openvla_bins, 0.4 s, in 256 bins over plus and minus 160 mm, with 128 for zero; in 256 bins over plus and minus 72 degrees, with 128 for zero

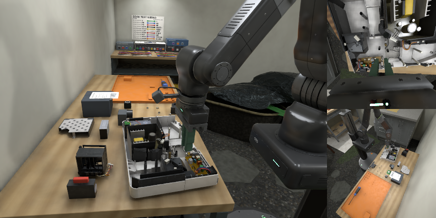R 65 98 547, -4 91 41, -24 -41 88, 15. Camera 379, 5 -91 -41

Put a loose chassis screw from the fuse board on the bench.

128 132 130 128 128 128 34
